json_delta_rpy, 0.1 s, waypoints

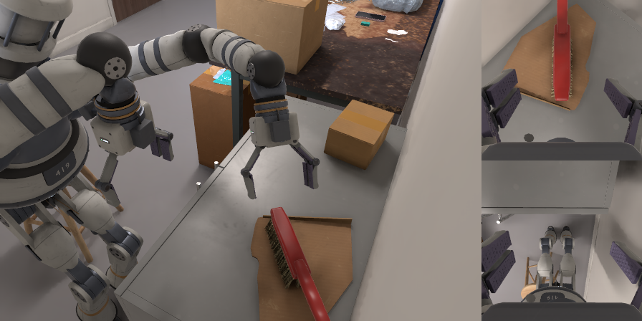R 405 -34 197, 0 0 -100, 0 -100 0, 120. L 623 108 140, 39 -43 -82, -74 -67 0, 109. Camera 769 -327 646, -35 64 -69, 88 47 -1

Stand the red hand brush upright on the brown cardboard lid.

{"right": {"position": {"x": 0.0, "y": 0.1, "z": 0.1}, "rotation": {"roll": 0.0, "pitch": -0.1, "yaw": 0.0}}, "left": {"position": {"x": -8.9, "y": 10.8, "z": 21.0}, "rotation": {"roll": 0.3, "pitch": 0.1, "yaw": 0.2}, "grip": 0.95}}
